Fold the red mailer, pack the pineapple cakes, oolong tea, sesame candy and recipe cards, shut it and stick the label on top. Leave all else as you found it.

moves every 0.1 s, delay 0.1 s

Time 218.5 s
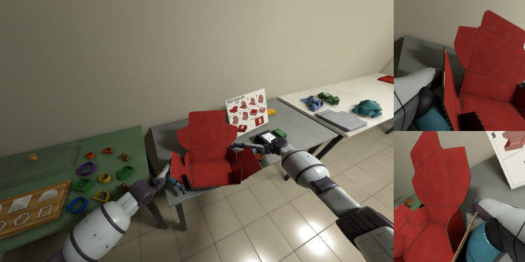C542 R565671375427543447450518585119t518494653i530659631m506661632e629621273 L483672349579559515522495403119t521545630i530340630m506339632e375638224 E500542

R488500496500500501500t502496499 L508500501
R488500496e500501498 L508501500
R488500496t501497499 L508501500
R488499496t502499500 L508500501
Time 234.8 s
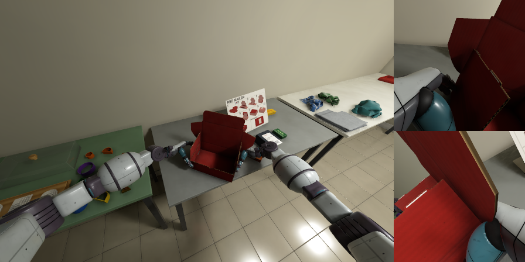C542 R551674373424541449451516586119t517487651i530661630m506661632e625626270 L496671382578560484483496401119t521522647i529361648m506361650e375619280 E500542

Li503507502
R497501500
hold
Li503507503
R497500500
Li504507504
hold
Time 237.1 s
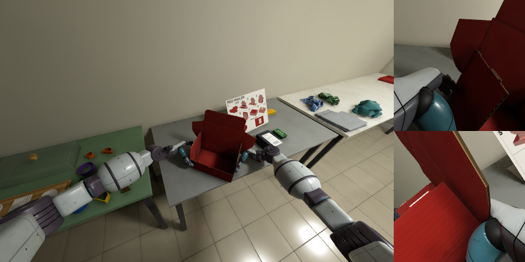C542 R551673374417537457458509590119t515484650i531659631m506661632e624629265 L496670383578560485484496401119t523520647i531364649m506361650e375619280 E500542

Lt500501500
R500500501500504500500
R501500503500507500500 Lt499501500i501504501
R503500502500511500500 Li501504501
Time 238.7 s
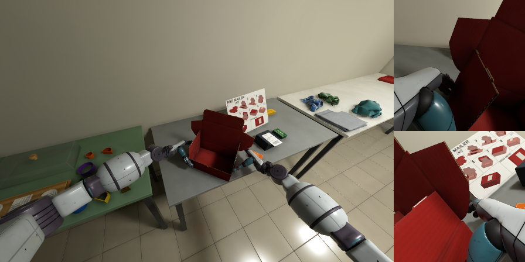C542 R559671377411541520522499598119t511480648i531659631m506661632e636629234 L495670384579560486485496401119t521522647i529358647m506361650e375619280 E500542

R500498500 Li504514506
Li504515506
Li504516506
R501502503501503501500 Li504516506
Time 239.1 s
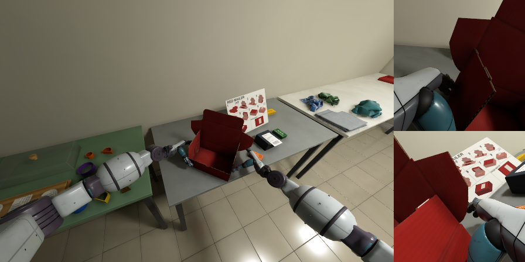C542 R560670376414541530531495595119t509479647i531659631m506661632e643621234 L495670384579560486486496401119t521523647i529358647m506361650e375619280 E500542

R501502503 Li504517506
Li504517506
Lt501499500i504518506
Re497504500 Li504518506
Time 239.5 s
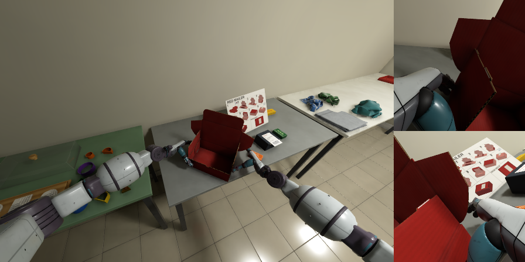C542 R560669376414541531531495595119t509479647i531659631m506661632e644621235 L495670384579560487486496401119t521523647i529359647m506361650e375619280 E500542

Lt501499500i504519506
R502502503503504502500e499500501
R503503501505506503500e500500499
R506501500507508503500e499501497 Li504518506
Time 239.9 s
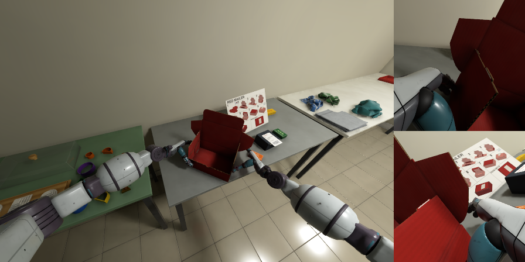C542 R560669376414541532532494594119t509478646i531659631m506661632e646617237 L495670384579560487486496401119t522523647i530361648m506361650e375618280 E500542

R507502499508508503500 Li504518506
R506501498509509504500 Li503518506
R505501498509509504500 Lt500499500
R503500497509509504500
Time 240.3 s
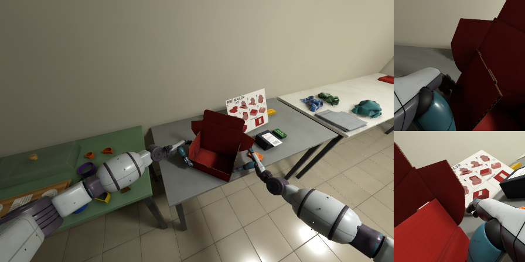C542 R563669375416535542539486591119t511478647i531659631m506661632e649614236 L495670384579560487486496401119t522522647i531363649m506361650e375619280 E500542

R502499497509509503500
R502499496509509503500 Lt500499501i503515505
R501499497509509504500 Li502514504
R499500499
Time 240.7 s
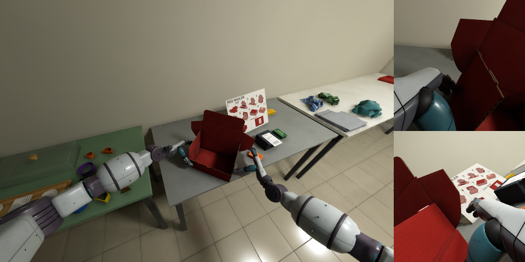C542 R565668373419527552547478585119t513479648i531659631m506661632e647618232 L495670384579560487486496401119t521522647i531364650m506361650e375619280 E500542

Li502513504
R497500503
Lt501500500i502512504
Ri502495505m500496506
Ri501495505m499496506
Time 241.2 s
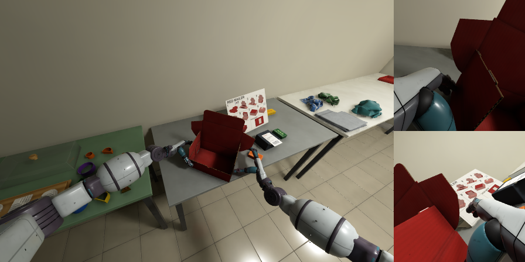C542 R566667372420523555550475583119t513481648i531659631m506661632e645619231 L495670384579560487486496401119t521521647i530363649m506361650e375619280 E500542

Ri501494506m499493506 Lt501501500i502512504
Ri500490507m499490506
Ri500489507m500489506
Ri500488506m500490505 Li503511503
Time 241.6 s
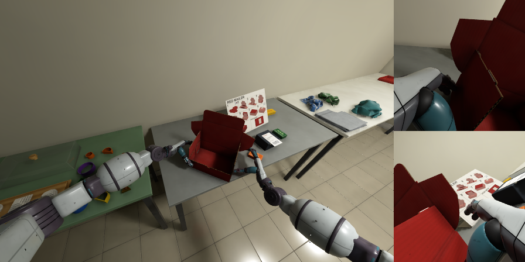C542 R566667372420523555550475583119t513481649i532652638m505653639e645619231 L495670384579560486486496401119t521522647i530363649m506361650e375619280 E500542

Ri499488506m500490505
Ri499488505m500490505
Ri499489504m500490504
Ri499489504m500489504 Lt501499500
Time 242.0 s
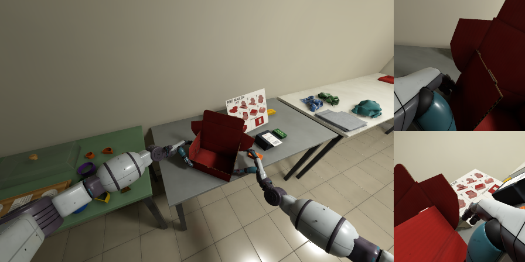C542 R566667372420523555550475583119t513480649i531634647m505638647e646619231 L495670384579560486486496401119t521523647i530362649m506361650e375619280 E500542

Ri500490504m500489504 Li503511504
Ri500490503m500489503
Ri500489503m500489503
Rt508506503i499486504m500511500
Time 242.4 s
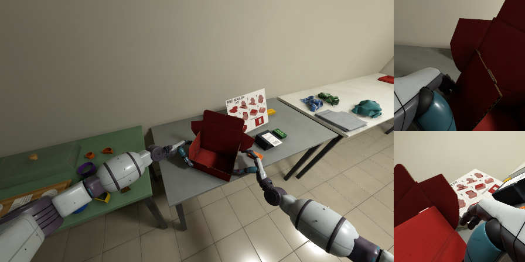C542 R566667372420523555550476583119t514480649i531623651m505627651e646619231 L495670384579560486486496401119t522522647i530362648m506361650e375619280 E500542

R498500502t508509504i499485503m500510501
Rt508513505i499486502m501506502
Rt506517505i500488501m501494503
Rt506517505i500495500m500490502
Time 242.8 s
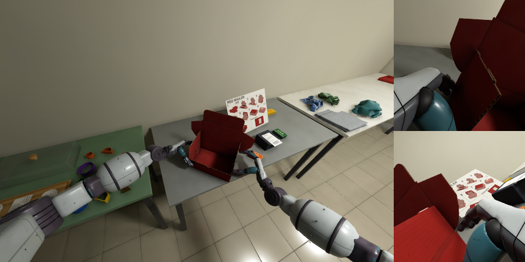C542 R566668372420523555550475583119t515479649i530606654m505633653e646619231 L495670384579560486486496401119t522522647i530362648m506361650e375619280 E500542

R498500502t506516504i500496500m500489501 Lt500501500
Rt506514503m500489500
R498500503t506516503i500498500m500489500 Lt499500500i503513505
Rt506518503m500489500
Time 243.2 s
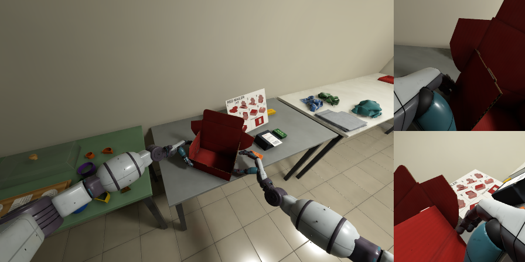C542 R566668372420523555550475583103t516487651i530599655m506620655e646618231 L495670384579560487486496401119t522523647i530361648m506361650e375619280 E500542

R498499503t506518502m500489500
Rt506517502m500489500 Li503515506
Rt506516502m500489500 Li503516506
R497500502t506515501m500495500
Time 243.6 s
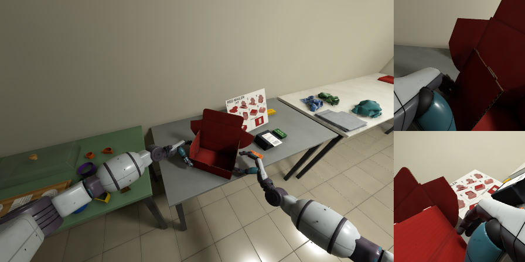C542 R567668372420523555550475583084t515498652i530598655m506606655e646618231 L495670384579560487487496401119t521522647i529359648m506361650e375619280 E500542

Rt506514501m500496500 Li504517506
R497499502t506514501m500498500
R497499503t506503501i500499500m500499500 Li505517505
R497499503t507509501i500495499m500496499 Li505517505
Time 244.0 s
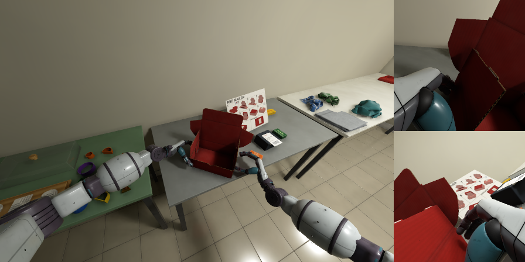C542 R567668371420523555550475583072t515507652i530598655m506599655e646618230 L495670384579560487487496401119t521522647i529360648m506361650e375619280 E500542

R497500502t507520500i500488499m500493499 Li505517505
R497500502t508532498i500483497m500490498
R497499503t507532497i500486498 Li506516505
R497499503t506498501i500511501m500505501
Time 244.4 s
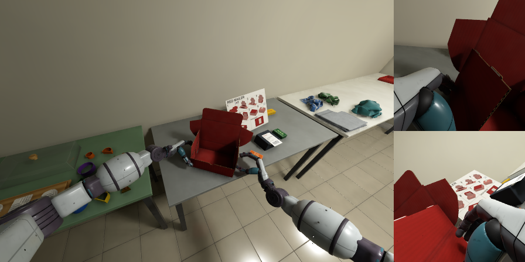C542 R568668371420523556550475583040t517527652i530584653m506591653e647618230 L495670384579560488487496401119t521522647i529362649m506361650e375619280 E500542

R497499502t505483503m500508502
R497500501t505475504
R497499502t506483501m500503500 Li504512504
R498500502t507491500
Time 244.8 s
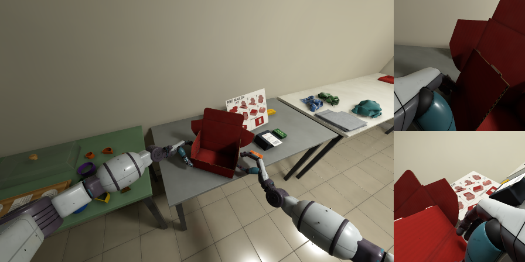C542 R568667371421522556551475582059t518517653i530597654m506597655e647618230 L495670384579560487487496401119t521522647i531365650m506361650e375619280 E500542

Rt506498500 Li504510503
Rt506504501
R497499502t505507501 Li503508502
Rt505510501 Li503508503
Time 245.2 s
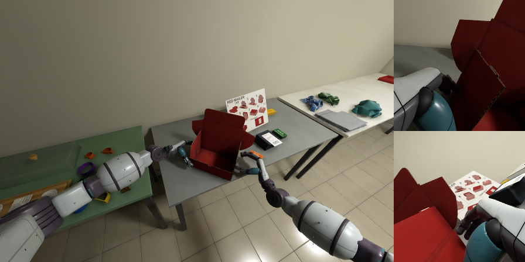C542 R568668371420522556551475582072t521506653i530598654m506598654e647618230 L495670384579560486486496401119t521522647i531366650m506361650e375619280 E500542

Rt504511500 Li503507503
R498500502t504512500 Li502507503
Rt504510500
Rt503508500 Li502508503
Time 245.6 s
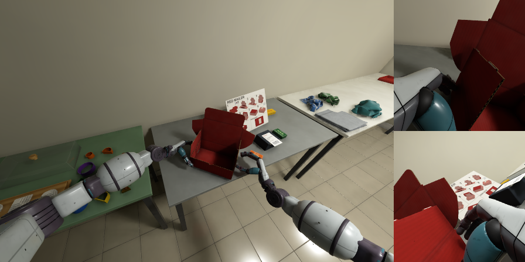C542 R569668371420522556551475582064t522514653i530598654m506598654e647618230 L495670383579560486486496401119t521522647i531363649m506361650e375619280 E500542

Rt503506500
Rt502504500
Li502508502
Rt502501500
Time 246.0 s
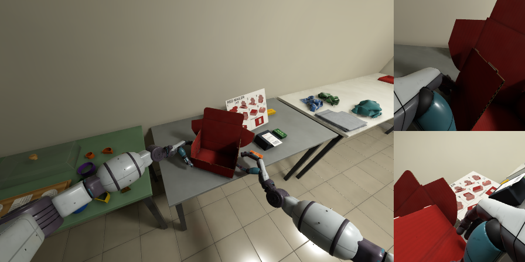C542 R569668371421522557551475582056t523521653i530598654m506598654e647618230 L495670383579560486486496401119t521522647i530362649m506361650e375619280 E500542

R497499502502501500500t502500500
R497498501507501498500t501499500
R496497501513500496500t501498500
R496497500516500494500t501498500
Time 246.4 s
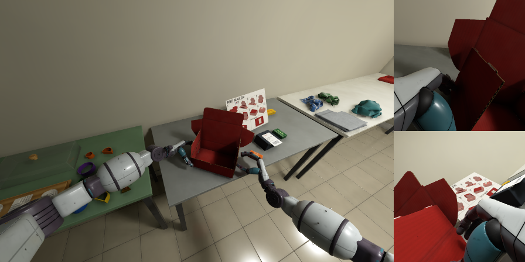C542 R569667371421521557551471581057t522521653i530598654m506598654e647618230 L496670383579560486486496401119t521522647i530362648m506361650e375619280 E500542

R496496499517499494500
R496496499517499495500t502499501
R496496499517499495500
R496497499517499495500 Li503507503
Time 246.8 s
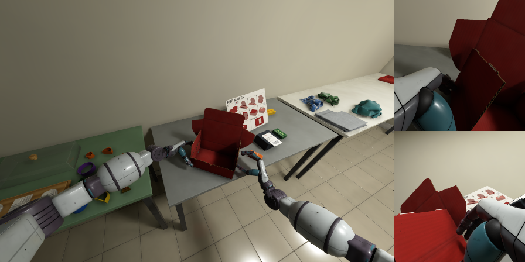C542 R568665370421514560545447572061t521517653i530598654m506598654e644620234 L496670383579560486485496401119t521522647i530362648m506361650e375619280 E500542

R496496499517499495500
R496497499515498495500
R495497500513497495500t502502500
R496497501513497495500
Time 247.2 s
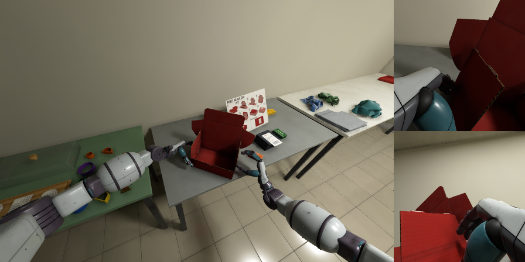C542 R568664369420508560539431561061t522516654i530598654m506598654e642622237 L496670383579560486485496401119t521522647i530362649m506361650e375619280 E500542

R495497500513497495500
R495497500512497495500t501502500
R495498500512496495500
R496498500512496495500
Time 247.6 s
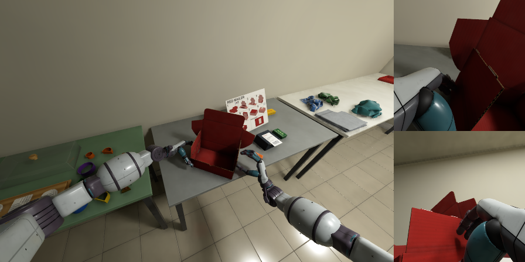C542 R567663368418505557529419550061t522517654i530598654m506598654e640623241 L496670383579560486485496401119t521522647i530362649m506361650e375619280 E500542

R496498500512496495500t500503499
R495498500512497495500 Li502507503
R495498500511497496500
R496499500507498498500
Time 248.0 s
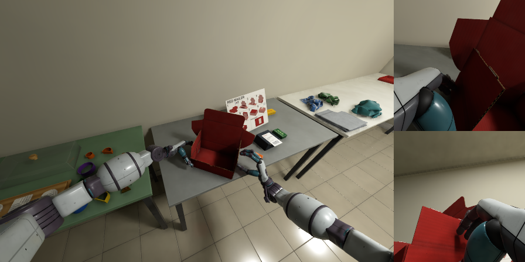C542 R566662368415503552518409536059t522518653i530598654m506598654e638624247 L496670383579560486485496401119t521522647i530362649m506361650e375619280 E500542

hold
Rt499501501
R497499501501500501500 Li503507503
Rt499499501i500502500m500502500
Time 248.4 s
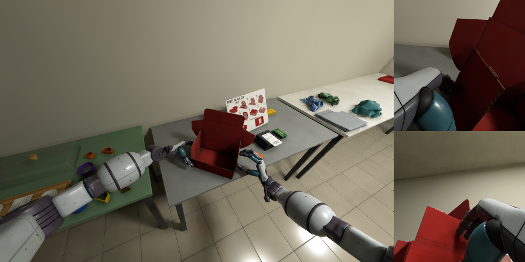C542 R566662367414503551516407533059t522518653i530598654m506598654e638624248 L496670383579560486485496401119t521522647i530362649m506361650e375619280 E500542

R496498502500500498500t499495500i500506500m500505500
R496498503500499495500t499492500i500508500m500507500
R495496504499498492500t499492500i500506500
R494497504498497489500t499492500
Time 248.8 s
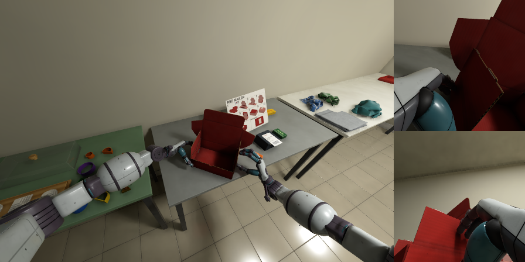C542 R565661368413508550511406533070t522514653i530604654m506604654e640621249 L496670383579560486485496401119t521522647i530362649m506361650e375619280 E500542

R493496504498496487500
R493496503498496485500t500495500i500501500
R493496502497495484500t500498500
R493497502497495484500 Li503505501
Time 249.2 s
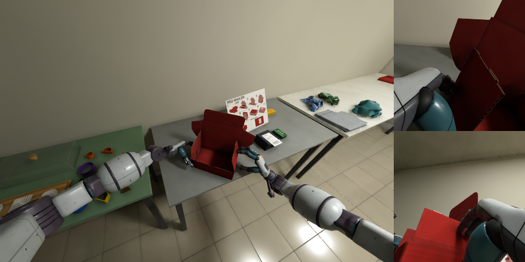C542 R563660369414523545494407537078t521507653i530606654m506605654e645615250 L496671383579560485485496401119t521522647i530363650m506361650e375619280 E500542

R493497502497495485500t500503500i500498500
R493498501497495485500t500509500i500495500m500498500 Li502502500
R494498501498496484500t500514500i500492500m500496500 Li502501500
R494499501498496484500t501513500i500493500
